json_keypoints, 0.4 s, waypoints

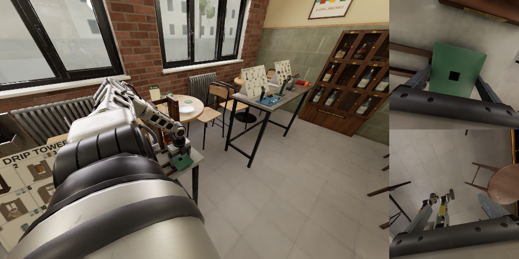R 325 -301 325, 0 0 -100, 0 -100 0, 110. L 263 547 27, 0 0 -100, 99 14 0, 99. Base. Head 60 35. Camera 84 77 588, 41 71 -58, 87 -50 0
{"right": {"points": [324.7, -301.1, 445.5, 324.6, -236.1, 325.5, 324.8, -366.1, 325.5]}, "left": {"points": [262.5, 546.7, 146.6, 321.7, 555.3, 26.7, 203.8, 538.5, 26.4]}, "base": [0.0, 0.0, 0.000], "head": [1.050, 0.618]}

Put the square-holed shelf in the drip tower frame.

{"right": {"points": [324.6, -301.3, 445.5, 324.6, -236.3, 325.5, 324.7, -366.3, 325.5]}, "left": {"points": [264.4, 552.0, 207.7, 317.3, 567.4, 88.0, 212.4, 537.6, 87.5]}, "head": [1.049, 0.618]}
